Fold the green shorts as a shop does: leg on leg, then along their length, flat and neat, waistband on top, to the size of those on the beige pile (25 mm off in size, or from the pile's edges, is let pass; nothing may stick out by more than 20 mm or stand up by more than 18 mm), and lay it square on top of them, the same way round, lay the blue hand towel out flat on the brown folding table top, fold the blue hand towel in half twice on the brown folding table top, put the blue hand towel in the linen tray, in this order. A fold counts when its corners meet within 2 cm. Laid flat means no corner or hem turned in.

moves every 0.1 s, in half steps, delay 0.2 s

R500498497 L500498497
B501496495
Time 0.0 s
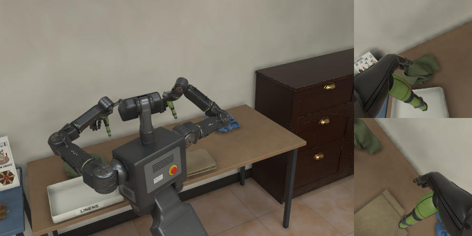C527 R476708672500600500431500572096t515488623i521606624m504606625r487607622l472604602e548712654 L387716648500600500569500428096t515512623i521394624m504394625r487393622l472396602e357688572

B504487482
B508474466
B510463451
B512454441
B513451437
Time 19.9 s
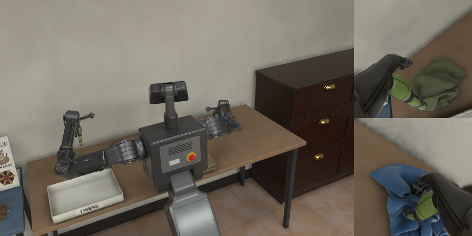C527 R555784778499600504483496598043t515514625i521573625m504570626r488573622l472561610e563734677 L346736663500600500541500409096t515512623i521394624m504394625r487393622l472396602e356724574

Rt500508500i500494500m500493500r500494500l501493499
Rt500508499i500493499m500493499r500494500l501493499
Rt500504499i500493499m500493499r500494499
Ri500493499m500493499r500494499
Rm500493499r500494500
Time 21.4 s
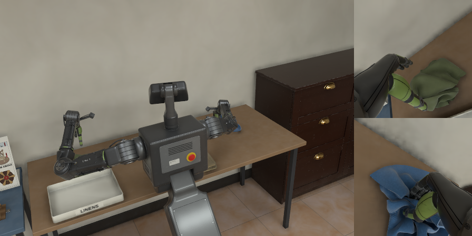C527 R555783778499600504482496598024t515513625i521554627m504550627r487552623l472549609e563734677 L346736663500600500541500409096t515512623i521394624m504394625r487393622l472396602e356724574

Rt503539489i498483492m501489494
Rt503541487i498481491m501489493
Rm502489494
Rt504539487i498480491r502493497
hold
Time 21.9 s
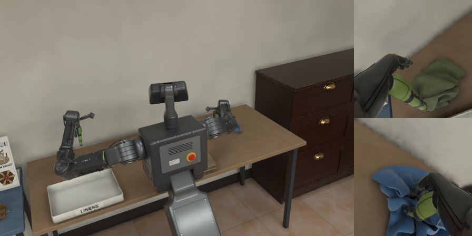C527 R555783778499600504482496598015t515520624i521550625m502548626r487550623l472549609e563734677 L346736663500600500541500409096t515512623i521394624m504394625r487393622l472396602e356724574

R498498499
R497488500t504540486i498480490
R494478501
R493464502i498480490
R492454501
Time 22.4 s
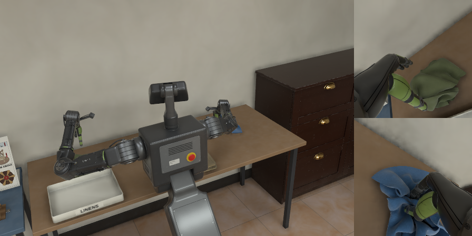C527 R555783778499600504482496598014t515520625i521550625m507549626r488549623l472549609e563734678 L346736663500600500541500409096t515512623i521394624m504394625r487393622l472396602e356724574

R487452500
R483456499
R477460497
R474464494503498500500
R469468493504496501500e510500498
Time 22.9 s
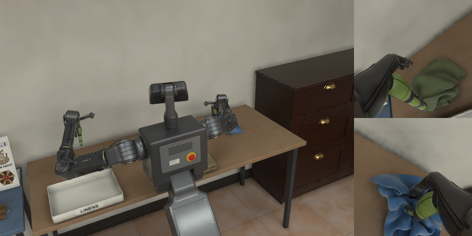C527 R552773779499600504482496598014t515520625i521550625m507549627r488549623l472549609e563732679 L346735663500600500541500409096t515512623i521394624m504394625r487393622l472396602e356724574

R465470492506494502500
R459472490506494502500
R455474489506494502500
R449478487506494502500
R447482486506496502500
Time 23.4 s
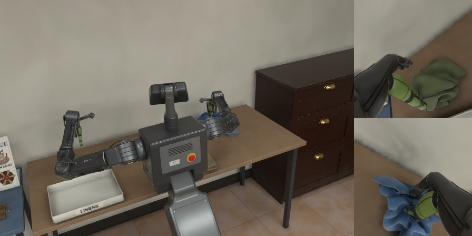C527 R543765778498600508479492597014t516521625i521550626m507549627r488549623l472549609e565732678 L346736662500600500541500409096t515512623i521394624m504394625r487393622l472396602e356725574

R449486484504496501500
R453488485504496501500
R459494487504496501500
R470498489t502539487
R485496493502498501500
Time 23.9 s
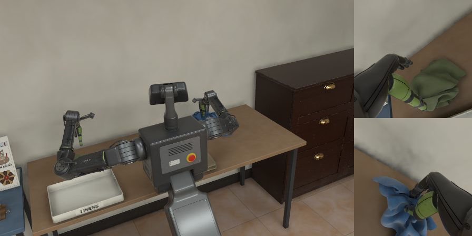C527 R529761775497599512474487596014t516521624i521550626m507549627r488549623l472549609e564735677 L346736663500600500541500409096t515512623i521394624m504394625r487393622l472396602e356725574

hold
hold
hold
hold
R485496493503498500500
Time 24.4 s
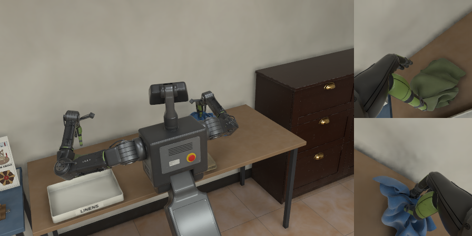C527 R525761773496599513473486595013t517522625i521551626m507550627r488549623l472549609e563736677 L346736663500600500541500409096t515512623i521394624m504394625r487393622l472396602e356725574

R466496485503496500500
R446498477500494500500
R436500474500492500500
R426502474503492500500
R420500471502492501500
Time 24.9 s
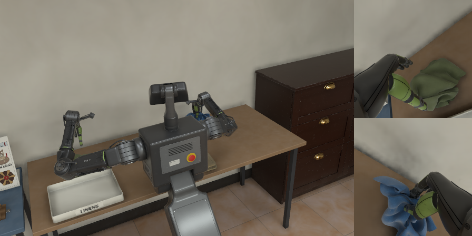C527 R516760770496599514470486594013t517522625i521551626m507550627r488549623l472549609e562737677 L346736663500600500541500409096t515512623i521394624m504394625r487393622l472396602e356725574

R416496468502490501500t502538486
R413494468502490501500
R415496472502490501500
R418498474502490501500
R420496471503490503500
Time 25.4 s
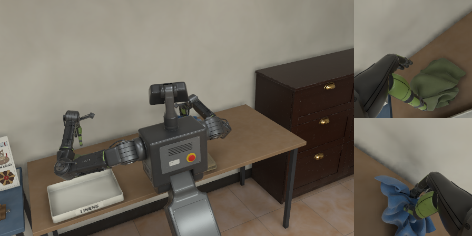C527 R493761763494599514462484591013t518522625i521551626m507550627r488549623l472549609e554741678 L346736662500600500541500409096t515512623i521394624m504394625r487393622l472396602e356725574

R420494468503490500500
R418494464503492500500
R415496462502490501500e453500503
R417496463503490503500
R418496462503490503500
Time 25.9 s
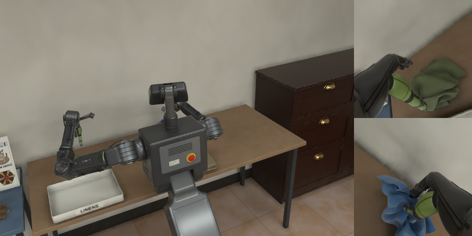C527 R470760754492599515454483587013t519523625i521551626m507549627r488548622l472549609e541744679 L346736662500600500541500409096t515512623i521394624m504394625r487393622l472396602e356725574

R415498459503490503500
R413496461503490503500
R418498459503490503500
R420498458503490503500
R422500460503492503500
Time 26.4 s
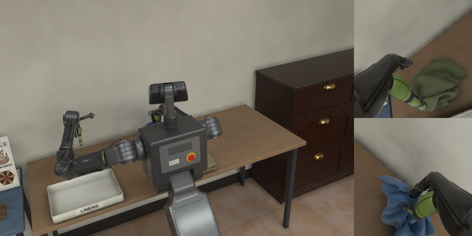C527 R446760744489598517446480582013t520523625i521551626m507549627r488548622l472549609e528744679 L346736662500600500541500409096t515512623i521394624m504394625r487393622l472396602e356724573

R419502460503492503500
R419506460503490503500
R424506464503490503500e449492490
R428508465503490503500
R430508466503490503500
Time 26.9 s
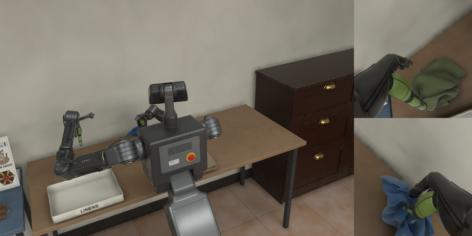C527 R423762733486597518440478576012t521523624i521552626m507549627r488547622l472549609e513745676 L346736662500600500541500409096t515512623i521394624m504394625r487393622l472396602e356724574

R432516463503492503500
R438526460502494501500e457492486
R445540463502494501500e468484495
R453546472e473480499
R464540481500496503500e476482498
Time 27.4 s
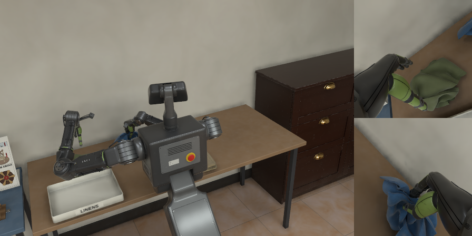C527 R404767724484597518434476571012t521524624i521552626m507549627r488547622l473549609e500743672 L346736662500600500541500409096t515512623i521394624m504394625r487393622l472396602e356724574

R474530484
R489514491e487492497
R499504494
R503496500
hold
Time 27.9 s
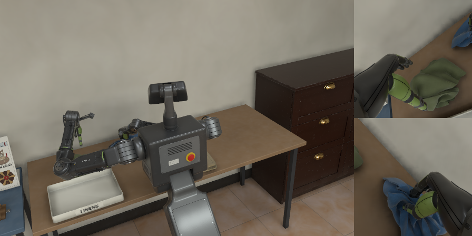C527 R396776720483597518433475570012t522524624i521552626m507549627r488547622l473549609e495739671 L346736662500600500541500409096t515512623i521394624m504394625r487393622l472396602e356724574

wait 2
R503498500500500500500t497534488i498480491m498490494r500499499l499502501
Rt495518496i500499499m498505499r499508501l496514503
Rt494493500i501524501m498531501r498533502l496529503
R503496497t494481500i500534499m499539500r500536501l500535499
Rt494476500m500532498r501529498l503527497
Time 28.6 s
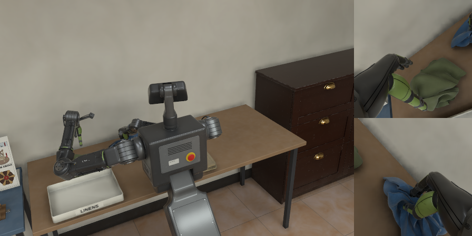C527 R396776720483597518433475570016t521525624i521556627m504554627r487553623l470557611e495739671 L346736662500600500541500409096t515512623i521394624m504394625r487393622l472396602e356724574

Ri499519497m500515496r502511498
Rt499495500i500507499m500503498r500507498l502507498
R503498500i500502500
Rt501502500
Rr500501500
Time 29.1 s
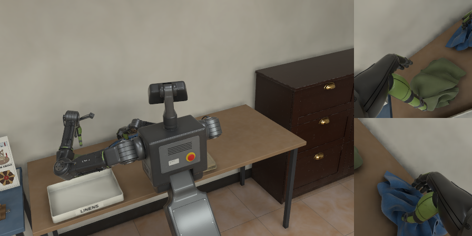C527 R396776720483597518433475570073t514503625i521590625m504590625r488588622l472591609e495739671 L346736662500600500541500409096t515512623i521394624m504394625r487393622l472396602e356724574

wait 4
R504496498
hold
hold
R503498500
hold
hold
R504478495e501486511
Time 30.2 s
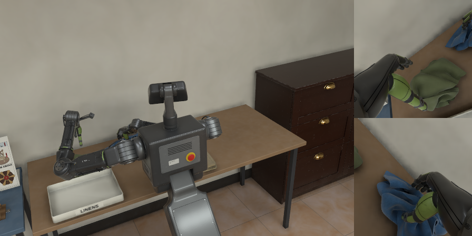C527 R396776720483597518433475570071t515504625i521590626m504589625r487590621l472592608e495739671 L346736662500600500541500409096t515512623i521394624m504394625r487393622l472396602e356724574

R505458494e505472522
R508442493e510458529
R511432493
R516426493
R522430489e514470521
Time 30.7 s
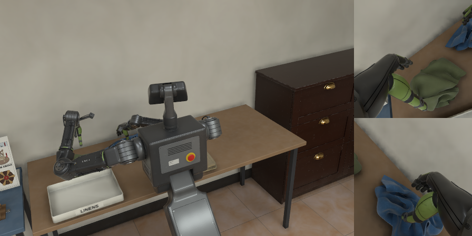C527 R397769719483597518433475570070t515504625i521590626m504589625r487590621l472592608e497734676 L346736662500600500541500409096t515512623i521394624m504394625r487393622l472396602e356724574

R526438487498502499500
R530448486
R533454485498504499500
R535458485498506499500
R544462484497506497500
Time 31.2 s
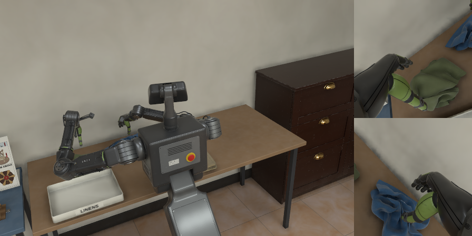C527 R403751716483597518434476571070t515504625i521590626m504589625r487590621l472592608e502727681 L346736662500600500541500409096t515512623i521394624m504394625r487393622l472396602e356724574

R552464483497504497500
R558464483498504499500
R562466481498504499500
R568468480498504499500
R573470477497506497500
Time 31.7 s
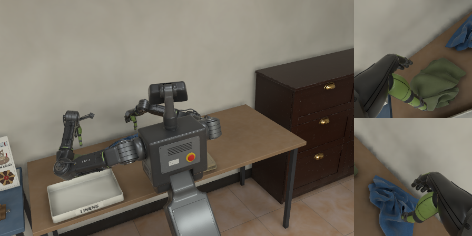C527 R416741711485597517437477575070t515504625i521590626m504589625r487590621l472592608e511725685 L346736662500600500541500409096t515512623i521394624m504394625r487393622l472396602e356724574

R577472478497506497500e552492512
R582474479497504497500
R589478477497504497500
R594480473497506497500
R600480473498506499500
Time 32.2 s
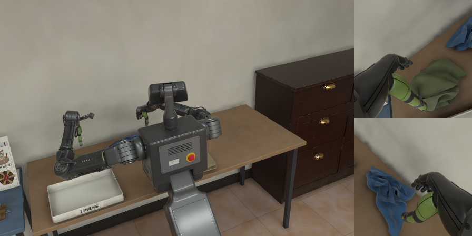C527 R436734705487598516440480578070t515504625i521590626m504589625r487590621l472592608e525724688 L346736662500600500541500409096t515512623i521394624m504394625r487393622l472396602e356724574

R602482472498504499500
R601490474497504497500
R596498477497504497500e584494486
R579502482
R560500487498502499500
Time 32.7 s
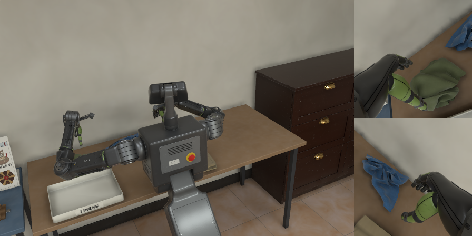C527 R463730698489598516444481581070t515504625i521590626m504589625r487590621l472592608e546725687 L346736662500600500541500409096t515512623i521394624m504394625r487393622l472396602e356724574

R532500492
hold
hold
R501498498
Lt500495501i500505501m500506500r500506500l500504502
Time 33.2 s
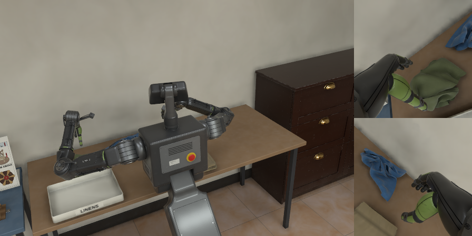C527 R473730696490598515445482581070t515504625i521590626m504589625r487590621l472592608e558724684 L346736662500600500541500409096t515512623i521394624m504394625r487393622l472396602e356724574

L496498505500494500500t500489501i500512501m500512500r500512500l500509505
L487500510502488501500t500489501i500514501m500512500r500512500
L479502516502480501500t500487500i500512500m500512500r500512500l501506503
L474502523502476501500t500488500i500511500m500512500r500512500l501509503
L471502526502472501500t500495500i500499500m500503500r500506500
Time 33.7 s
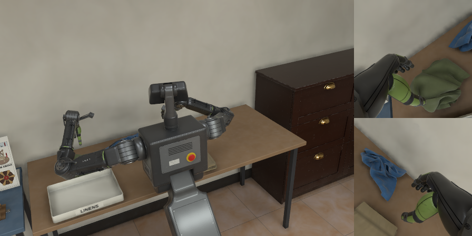C527 R473730696490598515445482582070t515504625i521590626m504589625r487590621l472592608e558724684 L344736664500600501546501411080t515501624i521408626m504406625r488405622l472404607e356724575

L470504524502470504500t500491500i500505500m500503500r500507500l500509501
L470508522502468504500t500496500m500505500r500504500
L472510521503468503500t500496500i500503500m500505500
L475510524503470503500t500497500i500501500m500501500
L478510524500470503500t500485498i500507499m500503499
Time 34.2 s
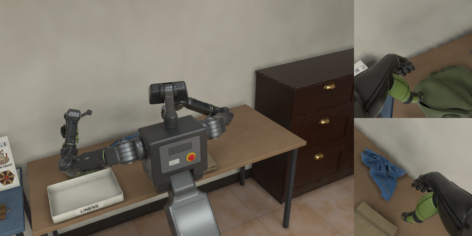C527 R473730696490598515445482582070t515504625i521590626m504589625r487590621l472592608e558724684 L335738671498600502569502428058t515489624i521417626m504416625r488417622l473416609e358725583

L481512523500468503500t499500500i500502500m500501500
L485514521503468503500t500504500
L488514521503470503500
L488514521502470504500
L488518518500468503500
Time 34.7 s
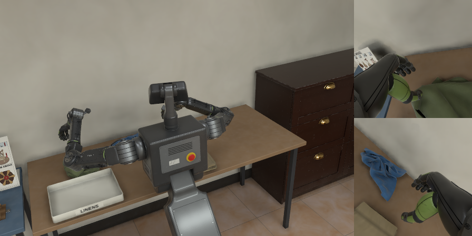C527 R473730696490598515445482582070t515504625i521590626m504589625r487590621l472592608e558724684 L329742677496600502587505451053t515486624i521419626m504418625r488418622l473416609e361726593

L489524517500468503500
L490528518502470504500
L493534518500470503500
L494534513500472503500
L496530512500476503500
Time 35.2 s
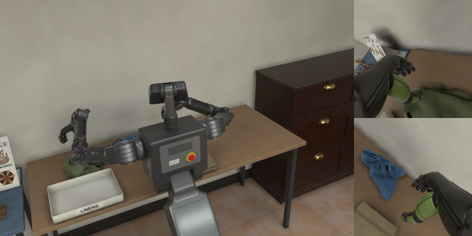C527 R473730696490598515445482582070t515504625i521590626m504589625r487590621l472592608e558724684 L325750683493600502597507478055t515488624i521418626m504418625r488418622l473416609e366727604

L497524510500480503500
L498516506500484503500
L499506502
hold
L501498498
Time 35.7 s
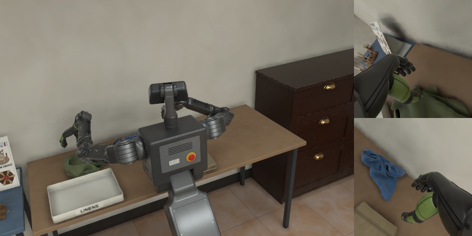C527 R473730696490598515445482582070t515504625i521590626m504589625r487590621l472592608e558724684 L324757686491600500600509498055t515488624i521418626m504418625r488418622l473416609e372728612

hold
L501500498t500495500i500505500m500505500r500505500l500505500
L501514498
L503530497501502498500t500499500i500501500m500501500
L504546498501502496500t500492499i500504499m500502499r500502500
L501558498501504496500t500498500i500501500m500502500
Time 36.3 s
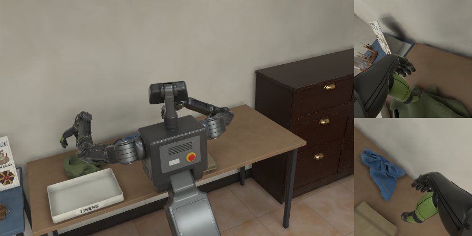C527 R473730696490598515445482582070t515504625i521590626m504589625r487590621l472592608e558724684 L324758686491600500600509498049t515485624i521422626m504421625r488421622l472420609e372728612

L504564498500504497500t500493500i500505500m500503500
L505560497500504497500t500502500i500499500m500501500
L503550497501504496500t500502500i500499500
L500542497501504496500e503508497
L501536496
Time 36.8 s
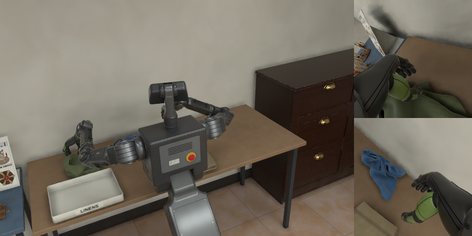C527 R473730696490598515445482582070t515504625i521590626m504589625r487590621l472592608e558724684 L325774686495600500600505494040t515479624i521425625m504424625r488423622l472421609e374734610

L501534496
L503528497
L500520497
L500510497
L500506497
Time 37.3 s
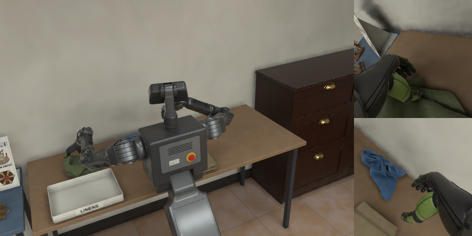C527 R473730696490598515445482582070t515504625i521590626m504589625r487590621l472592608e558724684 L325785686497600500600503493044t515482624i521423625m504424625r488423622l472421609e375737610

hold
Lt499500501
hold
hold
Lt500495500i500505500m500504500r500505500l500507500
Lt500494500
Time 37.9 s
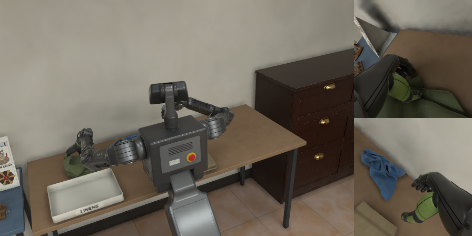C527 R473730696490598515445482582070t515504625i521590626m504589625r487590621l472592608e558724684 L324786686497600501600503493044t515483625i521423625m504424625r488423622l472421609e376738610

Li500505500m500504501r500505500l500506500
Lt500494500i500505500m500504501r500505500l500506500
Lt500494500i500505500m500505500r500505500
Lt500494500i500506500m500506500r500505500l500505500
Lt500493500i500506500m500506500r500505500l500505500
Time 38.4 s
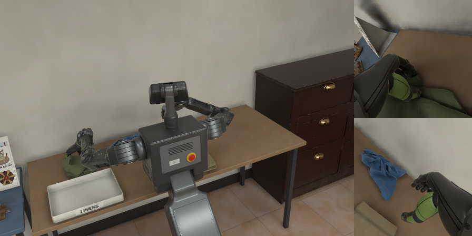C527 R473730696490598515445482582070t515504625i521590626m504589625r487590621l472592608e558724684 L325786686497600501600503493034t515478625i521431626m504429626r488430622l472430609e376738610

Lt501492499i500506500m500505500r500505500
Lt501492499i500506500m500506500r500505500l500505500
Lt501492500i500506500m500506500r500505500l500504500
L500504497t500494500i500506500m500506500r500505500l500504500
Lt500498499i500507499m500506499r500506500l500504500
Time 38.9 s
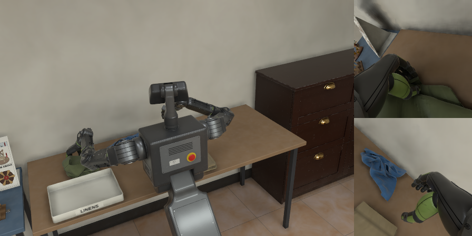C527 R473730696490598515445482582070t515504625i521590626m504589625r487590621l472592608e558724684 L325786686497600501600503493019t515472625i521439626m504438626r488438622l472437609e376738610

Lt501499499i500507500m500506500r500506500l500504500
Li500506500m500506500r500506500l501504500
Li500506499m500506500r500506500l501505500
Li500506498m500507499r500506499l500505500
Lt501496499i500502499m500505499r500506499l500505500
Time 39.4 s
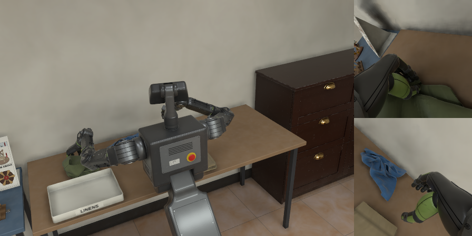C527 R473730696490598515445482582070t515504625i521590626m504589625r487590621l472592608e558724684 L325786686497600501600503493010t514472625i521448626m504446626r487446622l472443609e376738610

Lt502484496i499507497m500504497l500505500
Lt503472491i498513495m501507496
Lt504465485i498517492m501509494
Lt504469486i499517492
Lm500508496
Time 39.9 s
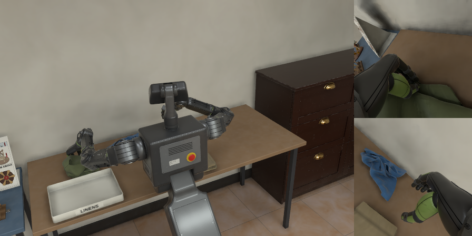C527 R473730696490598515445482582070t515504625i521590626m504589625r487590621l472592608e558724684 L324786686497600501600503492000t515466624i519452625m504451625r487452621l472450609e376738610

L501502496i499518491
Lt504470487i498519491m501509496
L503500497
L502492501499500502500
L499482504500502503500t504469486m499510495
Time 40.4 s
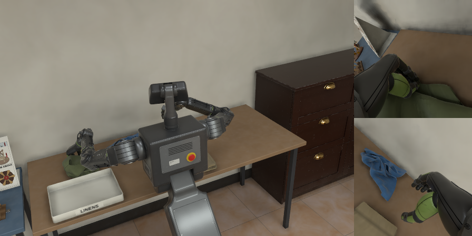C527 R473730696490598515445482582070t515504625i521590626m504589625r487590621l472592608e558724684 L324787686496600501600504492000t515464623i521451625m504451625r487453621l472451609e376738610

L498468509502504504500
L498456509501506506500
L499448507501508506500t504469486
L501446506501508506500
L502444504502510507500
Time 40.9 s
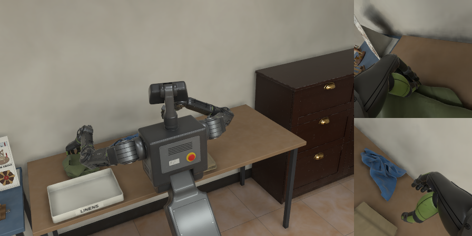C527 R473730696490598515445482582070t515504625i521590626m504589625r487590621l472592608e558724684 L324780688493600501599507489000t515463624i521451625m502453625r487453621l472451609e375736611

L504442501502512507500m503508496
L504442498502512510500
L506442499502512510500m501509495e481486485
L508444499502514510500
L512442502504514508500t502469485
